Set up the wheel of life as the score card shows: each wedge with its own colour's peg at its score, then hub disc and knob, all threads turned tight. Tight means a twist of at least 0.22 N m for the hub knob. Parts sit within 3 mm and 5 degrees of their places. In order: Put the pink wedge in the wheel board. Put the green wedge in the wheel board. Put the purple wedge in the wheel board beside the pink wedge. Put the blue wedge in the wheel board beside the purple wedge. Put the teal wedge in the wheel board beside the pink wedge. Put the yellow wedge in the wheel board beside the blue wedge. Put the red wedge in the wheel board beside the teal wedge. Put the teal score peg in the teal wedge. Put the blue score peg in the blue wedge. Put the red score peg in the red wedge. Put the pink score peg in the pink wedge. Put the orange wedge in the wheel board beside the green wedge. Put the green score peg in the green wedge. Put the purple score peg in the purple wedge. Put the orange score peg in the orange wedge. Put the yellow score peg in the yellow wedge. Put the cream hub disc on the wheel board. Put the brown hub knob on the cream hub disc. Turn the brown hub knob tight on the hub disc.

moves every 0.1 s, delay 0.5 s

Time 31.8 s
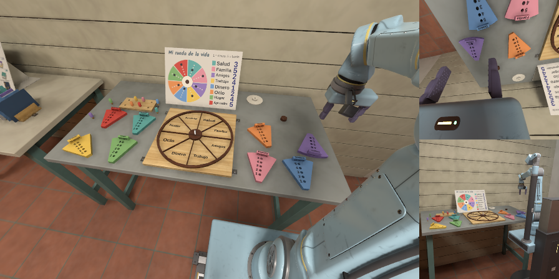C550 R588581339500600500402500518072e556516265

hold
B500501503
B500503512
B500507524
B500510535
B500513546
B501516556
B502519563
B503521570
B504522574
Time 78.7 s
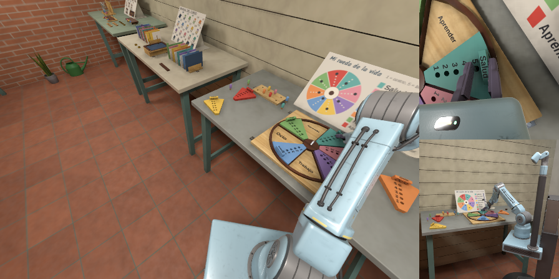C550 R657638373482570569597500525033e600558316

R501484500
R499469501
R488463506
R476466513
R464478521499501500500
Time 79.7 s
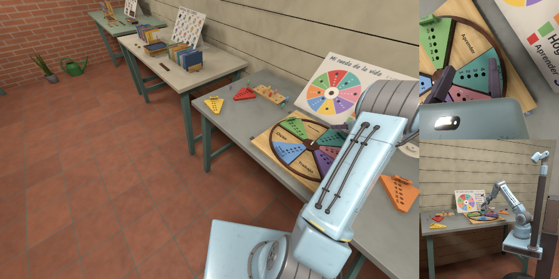C550 R650623377483570569597499525062e593550313

R451500528
R452500527500501500500
R452500527500501500500
R452500527500502500500
R452499527
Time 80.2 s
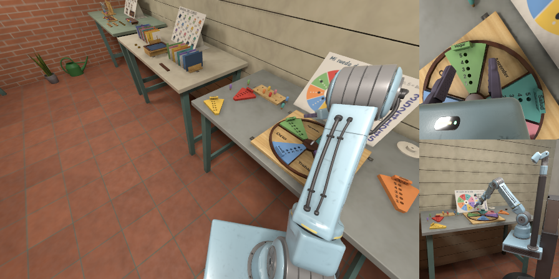C550 R624622392484570569597500523062e575545317

R452500527500501500500
R452500527500502500500
R452500528
R452500527500501500500
R452500527500501500500e468513508
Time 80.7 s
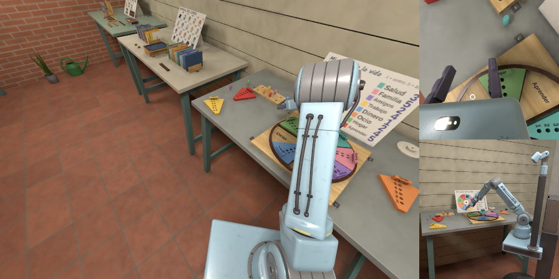C550 R598622407486571570598500520062e558544320

R452500527500502500500
R452500528
R453499527500502500500
R452500527
R452500527501501500500
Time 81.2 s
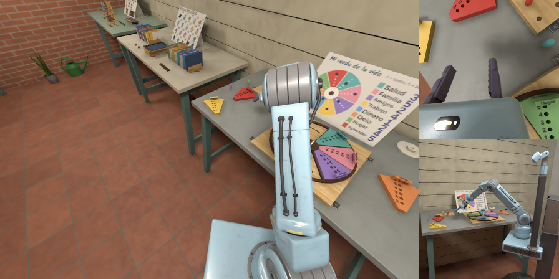C550 R572621423488571570599500517062e543547324

R453501527501501500500
R453503527500501499500
R453507527500501499500
R457514525500501500500
R464521520
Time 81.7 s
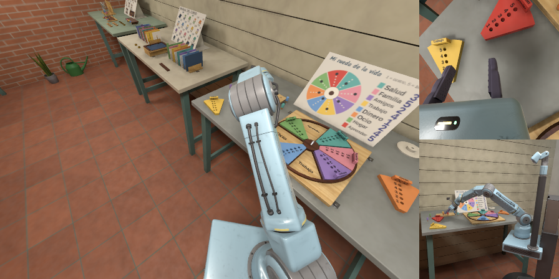C550 R546621438490571570599500514062e526557329

R476525514501501500500
R486524508
R494515504
hold
hold
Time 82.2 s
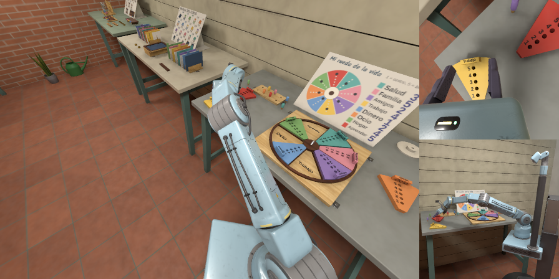C550 R521626452492571570599500512062e514576336

hold
hold
hold
R499507499
R498515498500500501500
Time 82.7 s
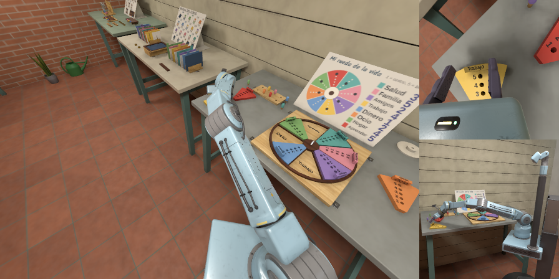C550 R516634456492571570599499511062e511586339

R498518498
R499515499
R499512500
R499509500
R499505500
hold
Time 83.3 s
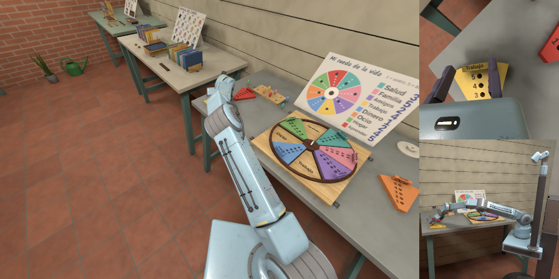C550 R515638455492570570599500511062e511587339

hold
hold
R500499500500500500460
R500499500500500500460
R500500500500500500460
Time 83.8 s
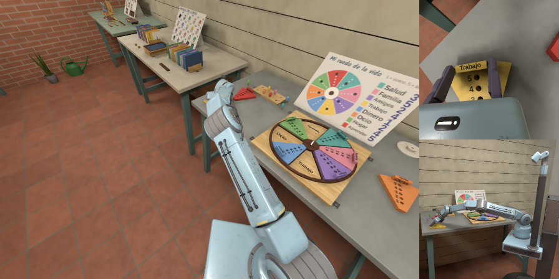C550 R515643455492570571599500511062e511589340

R500501500500500500490
R500500500500500500490
R500500500500500500490
R500492499500499500500
R501477498500496500500e503487497
R506466491500490500500e509472494
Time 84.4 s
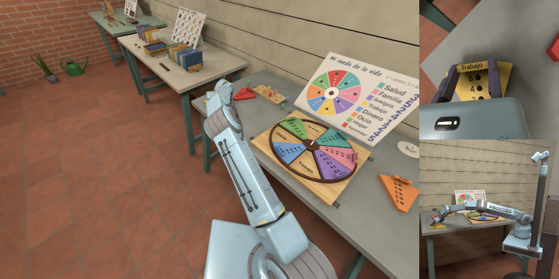C550 R515643455492570571599500511051e511589339

R513467480499485500500e518456489
R519472470499481500500e527448486
R522481465499479500500e532452486
R522489464499478501500
R524494459499475501500
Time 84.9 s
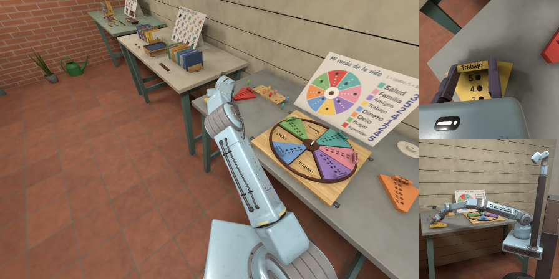C550 R515637454489570570599500516051e511586339

R526497454500472500500
R526499451500469500500
R525500450499468501500
R526500449499468501500
R526500448499467500500
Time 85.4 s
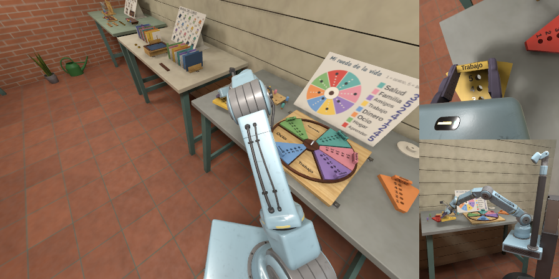C550 R526626437464571561586500551051e525562332

R527500447499467500500
R527500447499468500500
R528501448499469500500
R528501448499469500500
R529500449499470500500
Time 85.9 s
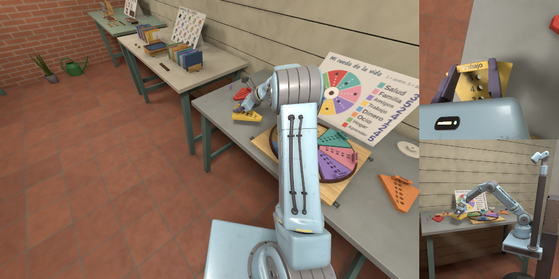C550 R539625410437570532545499589051e547550326

R530500449499472500500
R532500449499472500500
R532500449499473500500
R532501451499474499500
R533501452499476499500
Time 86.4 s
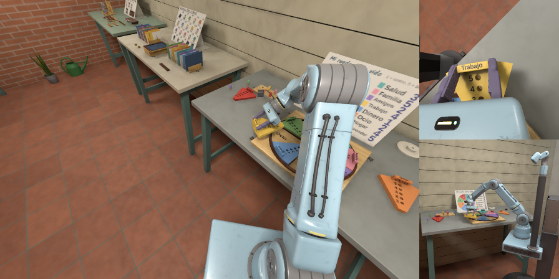C550 R553625382430571492488499599051e563546321

R535500452499477500500
R535501452499478500500
R534505455500480499500
R531511459500483499500
R524516470499487500500
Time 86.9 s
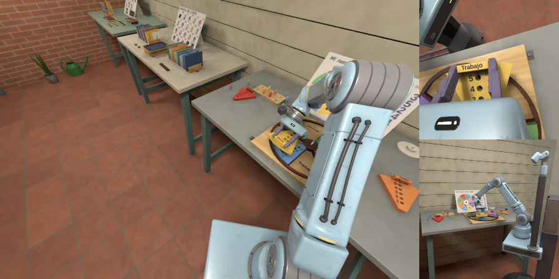C550 R570625355442571459442500582051e573542315

R515520481499490500500
R507516491500494499500
hold
hold
hold
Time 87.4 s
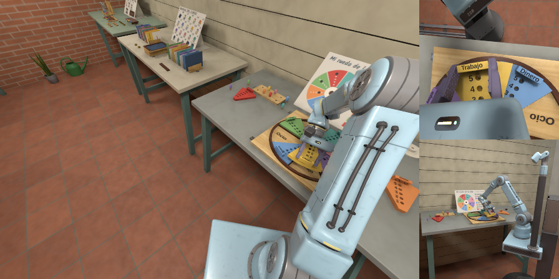C550 R587628331460571442418500557051e578538307

R501500500
hold
hold
R501500501
hold
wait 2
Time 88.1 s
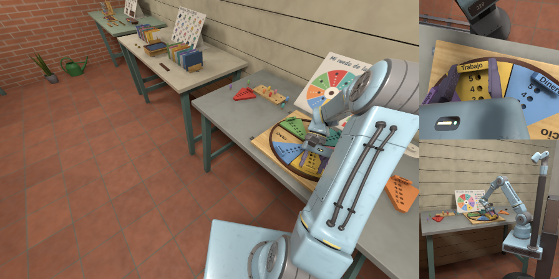C550 R590633328464571439414500551051e580539308

R499502499
R498503498500499499500
R499504499
R500505500
R501506501
R500505501
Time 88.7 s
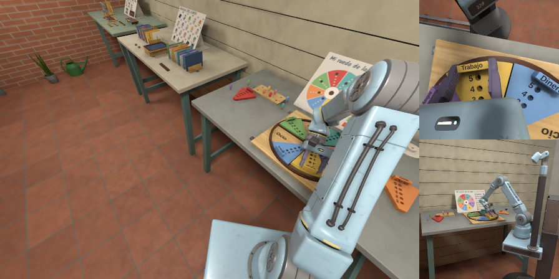C550 R590633328464571439414500551051e580539308

R500504501
R500505500
R500505500
R500504500
hold
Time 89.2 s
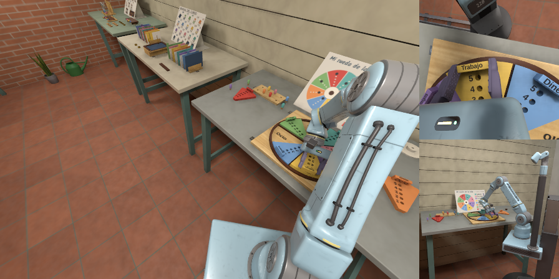C550 R590636327465571438413501550051e580540309

hold
R500501500500500500510
R500501500500500500507
hold
hold
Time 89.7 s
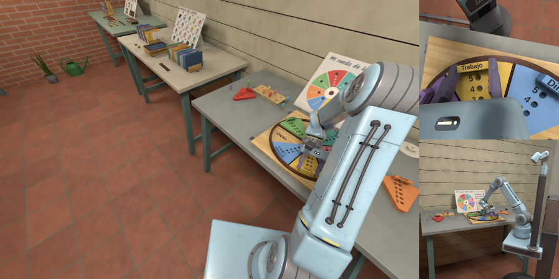C550 R590638328465571438413501550051e581541311

R500497500
R500485500
R499472503500501500500
R496469515500506500500
R493474530500511500500
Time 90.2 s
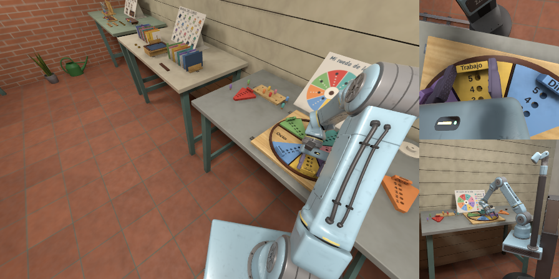C550 R590639328465571438413501550058e581542311

R490485544500517501500
R488495552499522501500
R488500556499526501500
R487501556500528501500
R487501556500530501500
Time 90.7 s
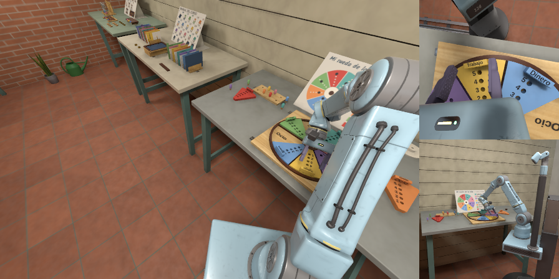C550 R589628332462571441417501555058e579538307

R487501558500533501500
R487501559500534501500
R487501559500535501500e485512516
R487501558501536501500e480509515
R487500557501536501500
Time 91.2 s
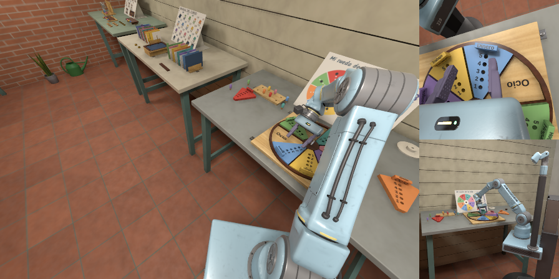C550 R583625360439570463448501586058e581546316

R487500556501536501500
R487501556501536501500
R487500557501537501500
R488501557501536500500
R488501557501535500500
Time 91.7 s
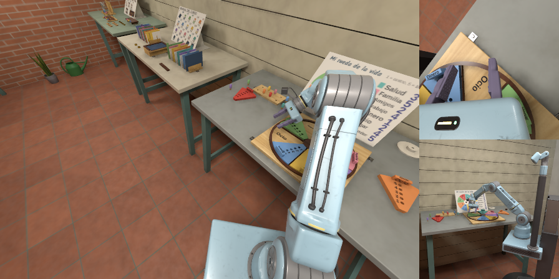C550 R576625392428569506509501600058e575553325

R488500555501533500500
R489501555501532500500
R489501554501531500500
R489503550501527500500
R490504546501523500500e475541518
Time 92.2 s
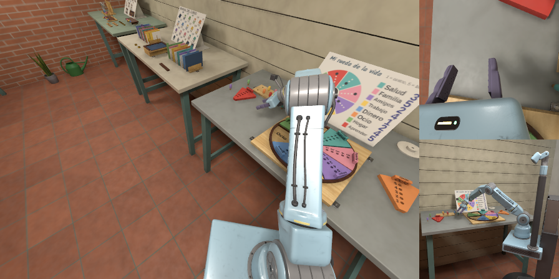C550 R570625422446568549568501573058e560557332

R491507540501520499500e481545518
R491511535502517499500e490544516
R492514532502515500500e500547515
R495519525501513500500
R496524516501510500500
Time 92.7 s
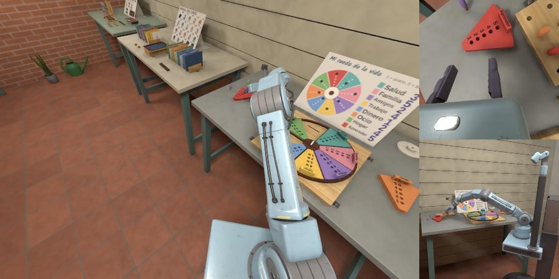C550 R564626450479568570596501528058e544571340

R497517509501506500500
hold
hold
hold
R500501500
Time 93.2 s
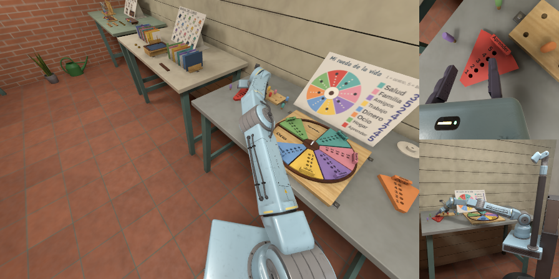C550 R561633466500568574600501500058e541595349

hold
R500503500500500499460
R500509500500500499460
R499515500500500500460
R499516500500500500467
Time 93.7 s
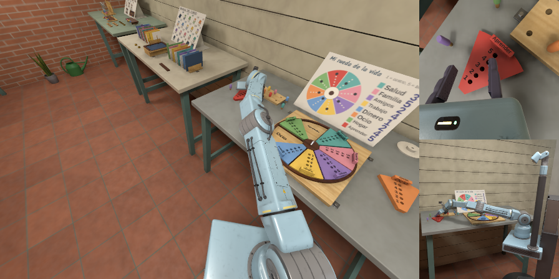C550 R560636468502567574600501496058e542600350

R499514500
R500510500
R500506500
hold
R500502500
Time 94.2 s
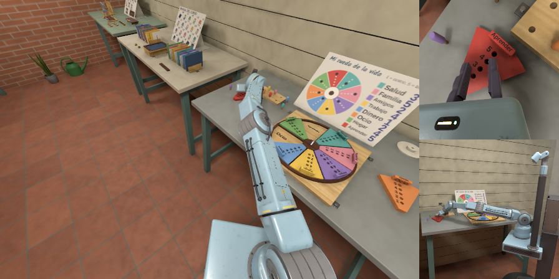C550 R560641468503567574600500496024e541602350

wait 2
R500502497
R500502489
R500502481
R499501475
R499501472
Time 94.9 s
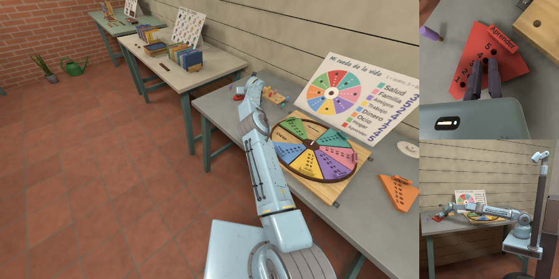C550 R560644468503567574600500496012e540604350

R499502471
R500502472
R500502472499501500500
R499502471
R499502472
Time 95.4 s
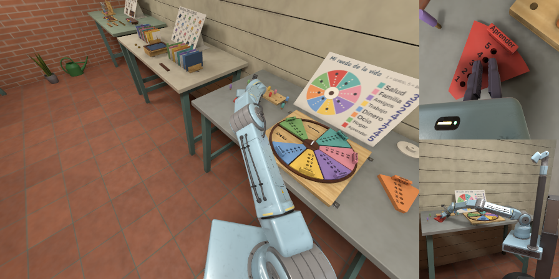C550 R560644459503566575600500496012e532593347

R500502472
R499501472
R499501471
R500501472
R500501473
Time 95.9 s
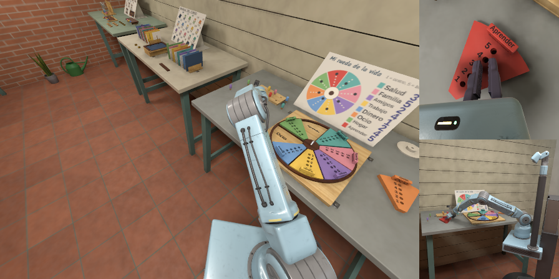C550 R559644444503567575600500495012e527575340

R500501474
R500501476
R500501481
R500501487
R500501494
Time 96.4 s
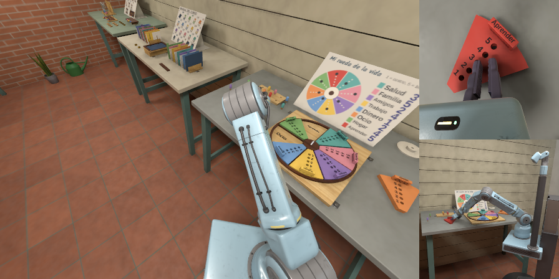C550 R559644428503567574600500495012e523564333

hold
hold
R501488502497497500511
R503476503494494500500e526477492
R506476506492492500500e525483496
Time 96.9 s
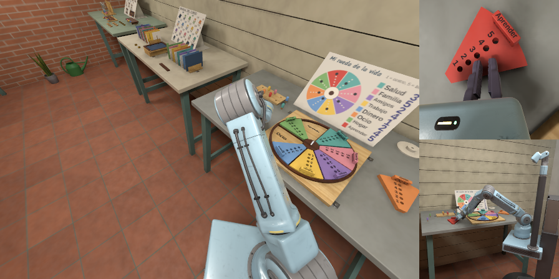C550 R558644418504567574600500495012e518560328

R506488509491491499500e516498504
R508494510490491499500e509508509
R508494508490491499500e505513511
R508494509490490499500e504516513
R509497512487488497500
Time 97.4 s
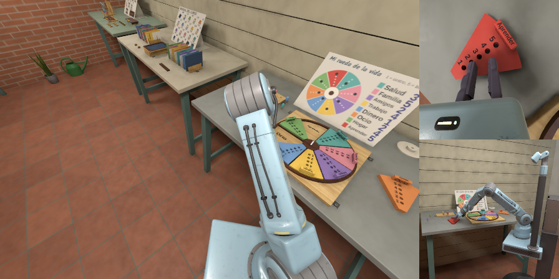C550 R559637419499571570600500501023e523555326

R512499515484485496500
R514502515484485495500
R513504514487487495500
R508504510492491496500
R504502505496496499500
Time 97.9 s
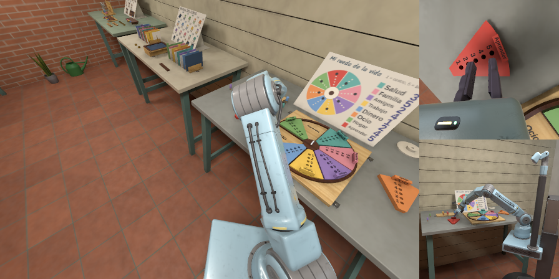C550 R563634424489583555598500520023e528558330

R501500501499499500500
hold
hold
hold
R499500500
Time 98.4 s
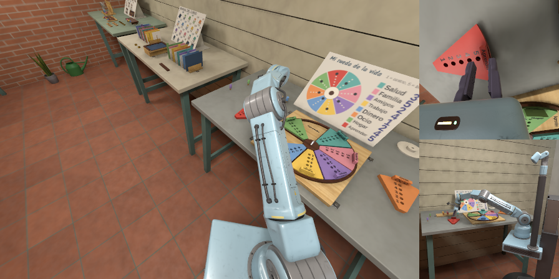C550 R569635430487594531591499541023e540573341

hold
R499500500
hold
hold
R500507500
R500514499
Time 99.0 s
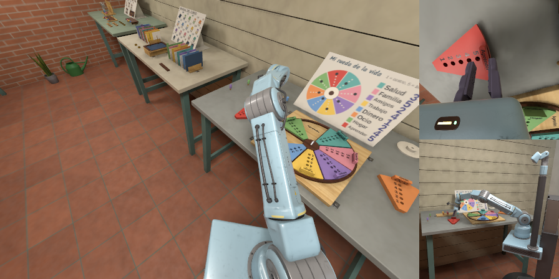C550 R569635430487594531591500541023e541574341

R500517500
R500515500
R499513499
R498510499
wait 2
R500500500
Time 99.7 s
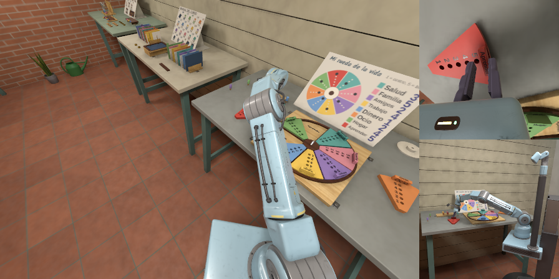C550 R568640430487594531591500541023e540575342

R500500500
R500500500500500500477
hold
hold
hold
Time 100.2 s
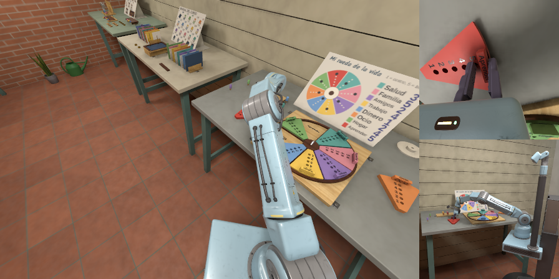C550 R568644430487594531591500541023e539576343

hold
hold
R501498500
R502486499500499500500
R505472498500497500500
R516465493500494500500
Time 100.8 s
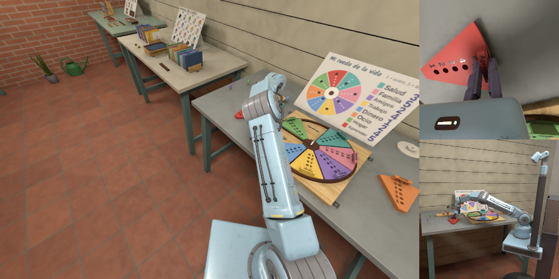C550 R568644430487594531591500541011e539576343

R528468488500493501500
R539476483500491501500
R544484481500489500500
R546492480500488500500
R546496480500488500500
R547498479500488500500
